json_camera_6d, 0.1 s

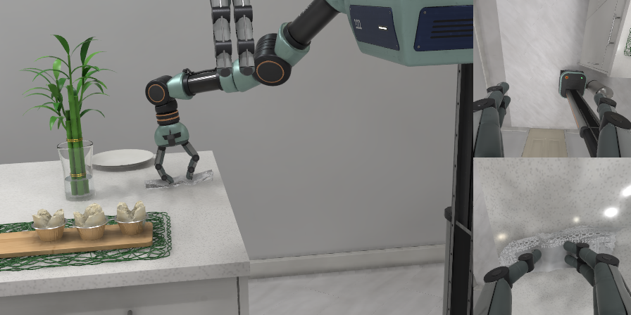R -153 49 1743, 17 95 26, -97 20 -11, 34, tips 0 -25 146, 12 25 147, -12 27 146. L -10 -116 734, 4 97 25, -12 -24 96, 126, tips 0 75 145, 12 -74 147, -12 -74 147. Camera 1415, -4 -97 -25
{"right": {"position": [-0.153, 0.049, 1.743], "rotation": [0.153, 0.234, -0.960, -0.974, 0.198, -0.107], "gripper": 0.034, "thumb": [0.000, -0.025, 0.146], "index": [0.012, 0.025, 0.147], "middle": [-0.012, 0.027, 0.146]}, "left": {"position": [-0.010, -0.116, 0.734], "rotation": [-0.992, 0.068, -0.103, -0.116, -0.245, 0.963], "gripper": 0.126, "thumb": [0.000, 0.075, 0.145], "index": [0.012, -0.074, 0.147], "middle": [-0.012, -0.074, 0.147]}}

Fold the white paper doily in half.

{"right": {"position": [-0.152, 0.057, 1.745], "rotation": [0.153, 0.242, -0.958, -0.974, 0.203, -0.105], "gripper": 0.033, "thumb": [0.000, -0.026, 0.146], "index": [0.012, 0.024, 0.147], "middle": [-0.012, 0.024, 0.146]}, "left": {"position": [-0.010, -0.116, 0.734], "rotation": [-0.992, 0.069, -0.103, -0.117, -0.245, 0.963], "gripper": 0.126, "thumb": [0.000, 0.075, 0.145], "index": [0.012, -0.074, 0.147], "middle": [-0.012, -0.074, 0.147]}}
